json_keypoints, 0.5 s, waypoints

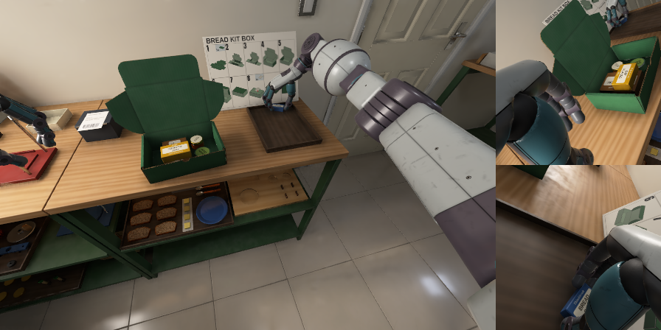R 960 -332 882, 0 0 -100, 23 97 0, 46, tips 22 25 153, 30 88 154, 5 94 155. L 629 361 1057, 13 -11 -98, -76 63 -18, 36, tips 21 -30 153, 30 -87 154, 6 -86 154. Base. Camera 233 -18 1324, 67 -16 -73, -23 -97 0
{"right": {"points": [960.1, -332.2, 1001.8, 952.2, -364.2, 881.8, 967.3, -299.7, 881.8], "thumb": [22.3, 24.8, 153.3], "index": [30.2, 88.3, 154.0], "middle": [5.1, 94.5, 154.8]}, "left": {"points": [612.8, 374.5, 1174.6, 607.4, 378.5, 1051.5, 650.3, 343.1, 1061.5], "thumb": [20.8, -29.8, 152.9], "index": [29.6, -87.1, 154.2], "middle": [5.9, -86.2, 154.1]}, "base": [0.0, 0.0, 0.000]}

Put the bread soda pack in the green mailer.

{"right": {"points": [929.4, -309.0, 1042.9, 924.5, -332.6, 922.7, 934.8, -283.8, 923.1], "thumb": [21.2, 36.9, 151.1], "index": [29.7, 85.1, 153.4], "middle": [6.3, 85.5, 152.8]}, "left": {"points": [612.6, 374.4, 1174.8, 607.1, 378.5, 1051.7, 650.1, 343.0, 1061.7], "thumb": [21.0, -29.6, 152.9], "index": [29.6, -87.3, 154.2], "middle": [5.9, -85.6, 154.0]}, "base": [-0.1, 0.1, 0.000]}
